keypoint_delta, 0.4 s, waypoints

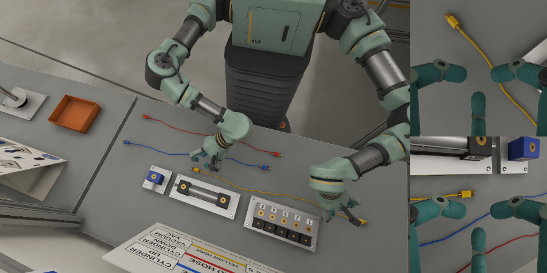R -101 771 257, -58 80 -16, -59 -27 76, 31, tips 0 -24 132, 20 12 133, -20 12 133. L 350 798 88, 41 89 -20, -56 7 -82, 31, tips 0 24 133, 20 -11 133, -21 -12 133. Base. Camera 883, -10 90 42, 99 11 0

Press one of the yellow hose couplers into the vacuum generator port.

R514534484486497516497496512t500500500i500500500m500500500 L545518467539488511542467492t500500500i500500500m501500500 B500500500
